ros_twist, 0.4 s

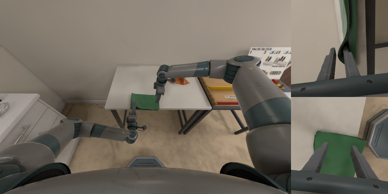R 607 -95 58, 0 6 -100, -100 2 0, 60. L 566 88 28, 100 0 -8, -8 0 -100, 19. Base. Head 0 52. Camera 131 0 687, 61 0 -79, 0 -100 0

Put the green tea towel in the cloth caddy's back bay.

right_twist: {linear: {x: 0.000, y: 0.000, z: 0.000}, angular: {x: 0.00, y: 0.00, z: 0.00}}
right_gripper: {position: 0.060}
left_twist: {linear: {x: -0.002, y: 0.005, z: 0.003}, angular: {x: 0.00, y: 0.00, z: 0.00}}
left_gripper: {position: 0.000}
cmd_vel: {linear: {x: 0.000, y: 0.000}, angular: {z: 0.000}}
head: {pan: 0.00, tilt: 0.00}
